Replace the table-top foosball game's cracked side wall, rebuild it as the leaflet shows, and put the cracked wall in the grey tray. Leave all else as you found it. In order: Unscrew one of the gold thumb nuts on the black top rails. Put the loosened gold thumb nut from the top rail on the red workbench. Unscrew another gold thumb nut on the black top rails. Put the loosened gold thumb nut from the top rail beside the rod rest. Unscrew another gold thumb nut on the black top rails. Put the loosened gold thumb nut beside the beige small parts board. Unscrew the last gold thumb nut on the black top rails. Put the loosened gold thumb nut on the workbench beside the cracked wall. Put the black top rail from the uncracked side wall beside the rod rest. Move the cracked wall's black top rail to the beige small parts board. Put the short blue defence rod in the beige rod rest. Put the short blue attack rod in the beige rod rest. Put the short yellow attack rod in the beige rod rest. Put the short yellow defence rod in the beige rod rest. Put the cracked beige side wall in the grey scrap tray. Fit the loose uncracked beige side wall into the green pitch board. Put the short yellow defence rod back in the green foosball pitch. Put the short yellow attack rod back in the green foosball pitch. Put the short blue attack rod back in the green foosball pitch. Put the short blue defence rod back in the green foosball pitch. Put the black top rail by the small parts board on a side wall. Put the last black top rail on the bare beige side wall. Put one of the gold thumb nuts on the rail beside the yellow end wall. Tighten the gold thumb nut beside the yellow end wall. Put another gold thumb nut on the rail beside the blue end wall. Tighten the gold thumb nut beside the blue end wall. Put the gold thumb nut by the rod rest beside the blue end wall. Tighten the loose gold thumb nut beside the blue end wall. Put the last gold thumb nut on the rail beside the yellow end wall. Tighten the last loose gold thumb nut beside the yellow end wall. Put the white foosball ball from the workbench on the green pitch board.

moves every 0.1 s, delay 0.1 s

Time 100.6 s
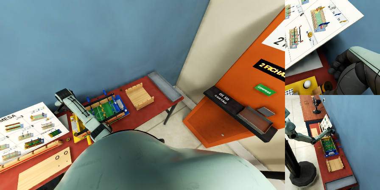C554 R348678345504600502407503535043t516524649i531586650m508585649r487548579e443644285 E477554

R496500506t501513498
R496499506t503513498
R495499505t505512498
R495499504t506510499
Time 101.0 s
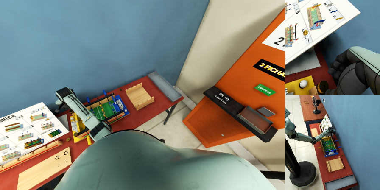C554 R347678347504600502406503535036t515530648i531586650m508585649r487548579e442642286 E477554

R495499502t507507499
R494500501t507503500
R494500500t507500500
R494500500t506498500
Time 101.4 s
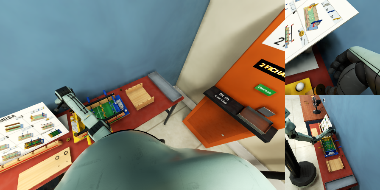C554 R345678348504600502406503535031t518535647i531586650m508585649r487548579e441640287 E477554

R494499499t505497501
R494500497t505496501
R495501496t504495501
R495501495t505494501
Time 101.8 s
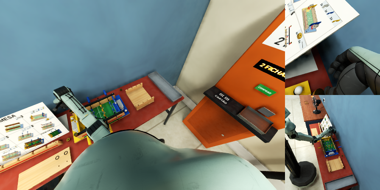C554 R342677348504600502406503535034t519532648i531586650m508585649r487548579e439639287 E477554

R495501494t505494501
R496501493t505494501
R497501493t505493501
R498501493t505492502
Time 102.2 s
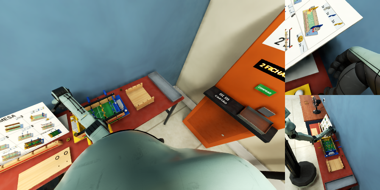C554 R340678347504600502406503535035t521531648i531586650m508585649r487548579e438638287 E477554

R500501493t503491502
R501501494
R502502494t501491501
R503502494
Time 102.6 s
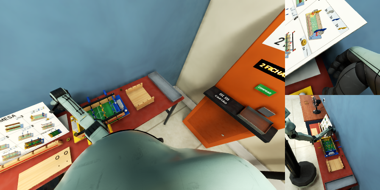C554 R340677344504600502406503535037t522529649i531586650m508585649r487548579e438639286 E477554

R504502493t500491501
R505501493t499490501
R507501495t498489501
R507500496
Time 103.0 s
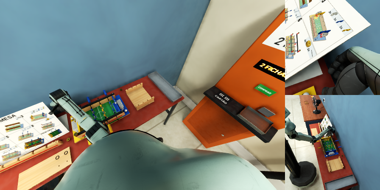C554 R341677342504600502406503535039t524527649i531586650m508585649r487548579e440641284 E477554

R507501497t495491500
R507501499t494492500
R507501500t493494500
R507500500t493496500
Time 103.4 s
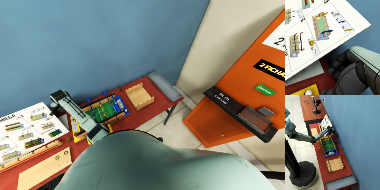C554 R343677341504600502407503536045t523521649i531586650m508585649r487548579e441643283 E477554

R507500501t493499499
R507500502t493501499
R507500503t493502499
R507500504t493503499
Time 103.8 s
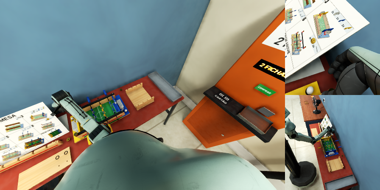C554 R345677341504600502407503536046t520520649i531586650m508585649r487548579e443644283 E477554

R506500506t494505499
R505500507t495506499
R504500507t496507499
R503500506t496508499
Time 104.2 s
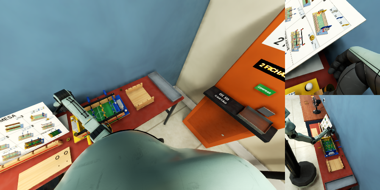C554 R347677342504600502407503536045t517521649i531586650m508585649r487548579e443644283 E477554

Rt497509499
Rt499510499
hold
Rt501510499
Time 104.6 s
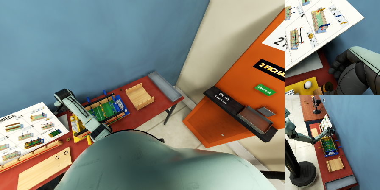C554 R348677343504600502407503535043t516523649i531586650m508585649r487548579e444644284 E477554

R499500502t501511499
R499500504t502511499
R498501506t502512499
R497501507t502512499
R497500507t502513499
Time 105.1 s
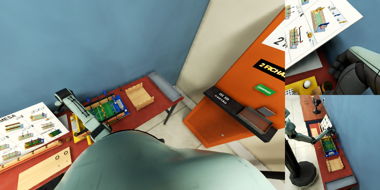C554 R348678345504600502407503535043t517523649i531586650m508585649r487548579e443644285 E477554

R496500506
R495501505t503514498
R494500504t505513498
R494499503t506511498
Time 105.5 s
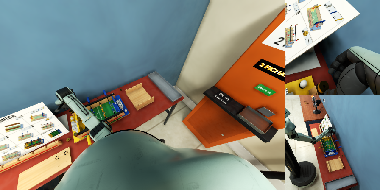C554 R347678347504600502406503535039t516527649i531586650m508585649r487548579e442642286 E477554

R494499502t507508498
R494500501t507505499
R494500500t507501500
R494500500t506498500
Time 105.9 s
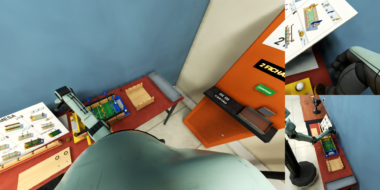C554 R345677348504600502406503535031t519536647i531586650m508585649r487548579e441640287 E477554

R494501499t505496501
R495501498t504495501
R495501496t503494501
R495502496t503494501
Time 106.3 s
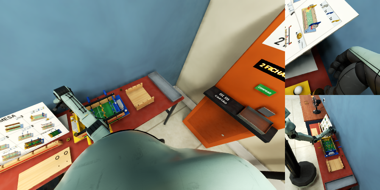C554 R342677349504600502406503535033t521533648i531586650m508585649r487548579e439639288 E477554

R495502495t503493501
R496501494
R497501493t504493501
R498501493t503493502
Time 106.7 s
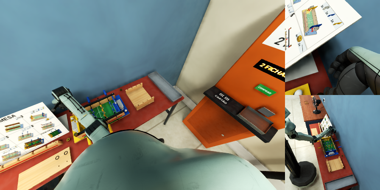C554 R340677347504600502406503535036t520530648i531586650m508585649r487548579e438638287 E477554

R500500494t503492502
R501501494
R502502494t502492501
R503502493t502491501
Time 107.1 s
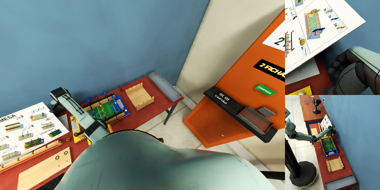C554 R339677345504600502406503535037t521529649i531586650m508585649r487548579e438639286 E477554

R504502493t501491501
R505502493t500490501
R506501494t500489501
R507501495t499488501
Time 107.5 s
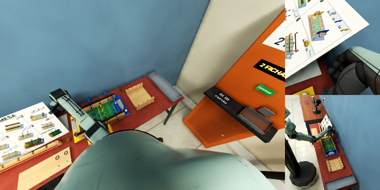C554 R340677343504600502406503535036t523530649i531586650m508585649r487548579e440641284 E477554

R508501497t496488500
R508501498
R507501499t493493500
R507500500t493496500
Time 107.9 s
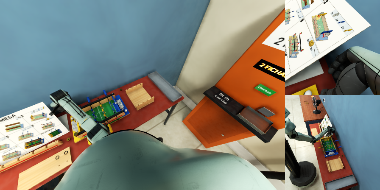C554 R342677341504600502407503535044t524522649i531586650m508585649r487548579e441642283 E477554

R507500501t493499500
R507500502t493501500
R507501503t493503500
R506501504t494504499
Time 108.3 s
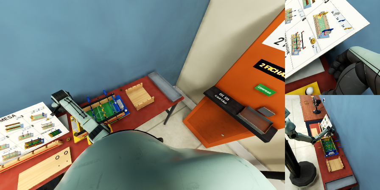C554 R345677341504600502407503536047t521520649i531586650m508585649r487548579e443644283 E477554

R506501505t494505499
R505500506t495507499
R504500507t495507499
R503499507t496508499
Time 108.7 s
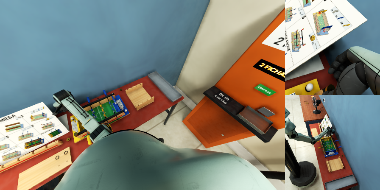C554 R347678342504600502407503536046t519521649i531586650m508585649r487548579e443644283 E477554

R502499505t496510498
hold
Rt498511498
Rt500511499
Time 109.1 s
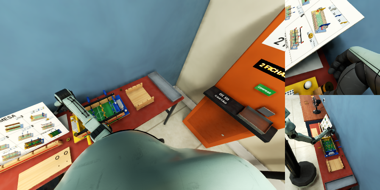C554 R348678343504600502407503535044t516523649i531586650m508585649r487548579e444645284 E477554

Rt500512499
R498499502t501512499
R498499504t502512498
R498499506t502513498
